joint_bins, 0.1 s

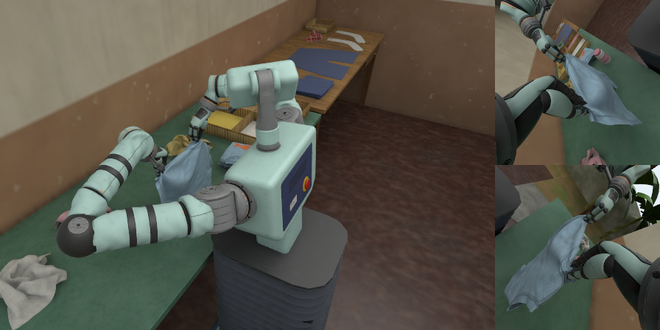R joints 84 79 -53 135 119 -66 15, 371 -109 318, 17 0 -99, 19 98 3, 0, tips 13 33 106, 18 45 106, 3 42 107. L joints 80 76 -47 135 121 -71 14, 367 106 316, 17 0 -99, -12 99 -2, 0, tips 12 -34 105, 18 -43 106, 4 -42 106. Torso joints 251. Base. Camera -288 767 1016, 37 -71 -60, -88 -47 2

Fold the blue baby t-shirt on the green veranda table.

128 128 128 128 128 128 128 0 128 128 128 128 128 128 128 128 128 128 128 128 128 128 128 128 0 128 128 128 128 128 128 128 128 128 128 113 128 128
